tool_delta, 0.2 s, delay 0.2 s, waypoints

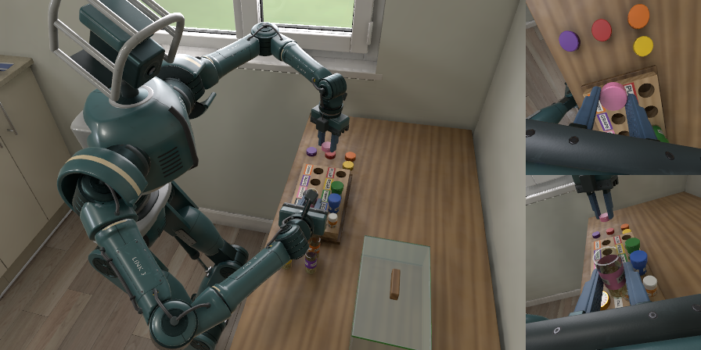R 86 809 782, 29 34 90, 95 1 -31, 29. L 160 835 1054, -2 100 2, 70 3 -71, 36. Base. Camera 1752, -3 67 74, 100 5 0

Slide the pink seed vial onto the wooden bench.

R467518413505500499471 L536486578500501501464 B499500500
